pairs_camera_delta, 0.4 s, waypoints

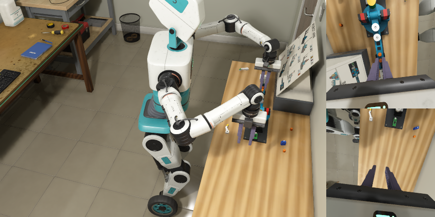R 351 139 1393, 4 74 67, 95 17 -25, 35. L 557 -125 1801, 4 74 67, -96 -17 24, 12. Base. Camera 2110, -4 -74 -67

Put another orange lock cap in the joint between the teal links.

R: position x=+0 y=+1 z=+0 rotation rx=+0.3 ry=-0.1 rz=+0.2 | L: position x=+0 y=+7 z=+7 rotation rx=-0.2 ry=-0.5 rz=-0.2 grip=-12 | base forward=+0 left=+0 turn_left=+0.0
